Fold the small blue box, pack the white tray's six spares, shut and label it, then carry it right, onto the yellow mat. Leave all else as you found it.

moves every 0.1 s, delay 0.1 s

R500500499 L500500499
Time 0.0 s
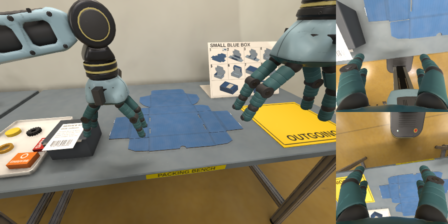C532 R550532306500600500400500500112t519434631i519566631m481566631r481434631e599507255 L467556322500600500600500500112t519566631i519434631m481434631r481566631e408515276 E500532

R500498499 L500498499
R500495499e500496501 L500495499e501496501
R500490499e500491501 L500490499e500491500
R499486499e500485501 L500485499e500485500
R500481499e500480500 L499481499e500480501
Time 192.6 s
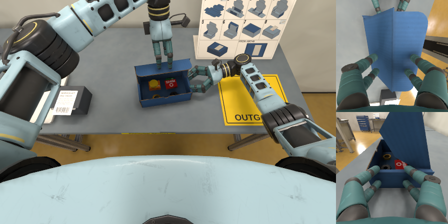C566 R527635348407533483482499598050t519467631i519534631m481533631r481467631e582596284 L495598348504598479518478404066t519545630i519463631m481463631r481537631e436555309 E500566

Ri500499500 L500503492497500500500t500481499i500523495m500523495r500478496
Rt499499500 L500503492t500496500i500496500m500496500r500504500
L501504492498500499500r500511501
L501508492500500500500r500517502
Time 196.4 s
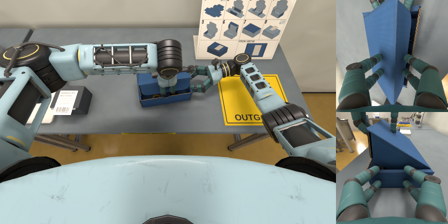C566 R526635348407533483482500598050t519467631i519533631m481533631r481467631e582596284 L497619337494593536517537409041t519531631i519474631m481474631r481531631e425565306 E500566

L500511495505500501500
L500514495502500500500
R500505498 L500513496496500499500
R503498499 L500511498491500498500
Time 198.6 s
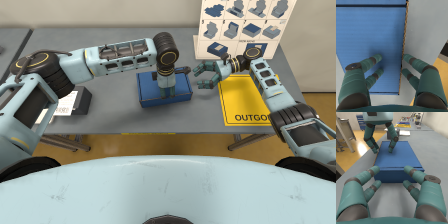C566 R534629349408534483482500598050t519467631i519533631m481533631r481467631e587594283 L497629333499600503518503402039t519529631i519474631m481475631r481529631e426570304 E500566

L464464509532500506500t500495500i500504500m500503500r500496500
L445475512540499508500t500499500i500501500m500501500r500499500
L432485512543500508500t500496498i500508498m500508498r500494498e442485478
L426492507545500509500t500499500i500501500m500501500r500498500e440492470
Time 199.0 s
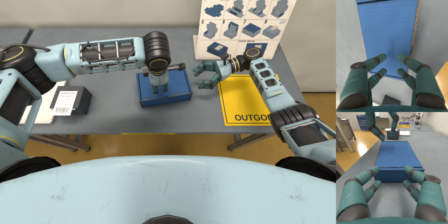C566 R534629349408534483482500598050t519467631i519533631m481533631r481467631e586594283 L487618337494594533517533407021t519518631i519481631m481481631r481520631e416564302 E500566

L423499497548500510500t500496499i500506499m500505499r500494499e444501463
L424504486551499510500t500502501i500498501m500498501r500501501e450510458
L426507477553499510500
L428507470547501507500e458520444
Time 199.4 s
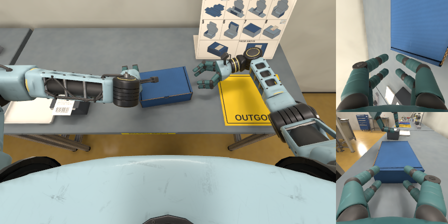C566 R534629349408534483482500598050t519467631i519533631m481533631r481467631e587594283 L462617339485563577511578439014t519516630i519485630m481485630r481516630e397563291 E500566

L429506466533504505500e452509428
L429504463519506503500e450492414
L429503460510507502500e456474408
L430502457507508502500
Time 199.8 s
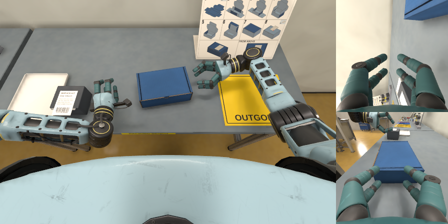C566 R534629349408534483482500598050t519467631i519533631m481533631r481467631e587594283 L438618330485524596506597476020t519518631i519482631m481483631r481518631e381566269 E500566

L433501455506508502500
R496496501501500494500t500511500i500489500m500490501r500511500 L435502452505508502500
R487487506504500480500t500512500i500488500m500488501r500512500 L437503450505507502500
R478479510506500467500t500512500i500488500m500488500r500513500 L441507447505507502500e503465464
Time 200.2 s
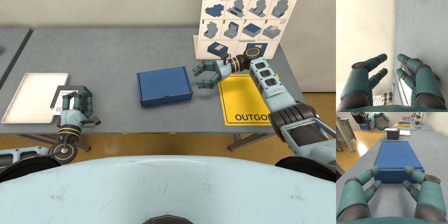C566 R534629349408536483482500598045t519469631i519531631m481531631r481469631e587594284 L416618316493517598503599483020t519518631i519482631m481483631r481518631e373553240 E500566

R473474512508500459500t500512500i500488500m500487500r500513500 L447512446505506501500e502477488
R470473513508500457500t500502499i500497499m500496499r500504499 L457520452505504500500e499497508
R470473513509500457500t500507497i500489496m500488496r500512496 L470528467504502500500e497518520
R470473514509501457500t500502499i500498499m500498499r500503499 L482531482e497527524
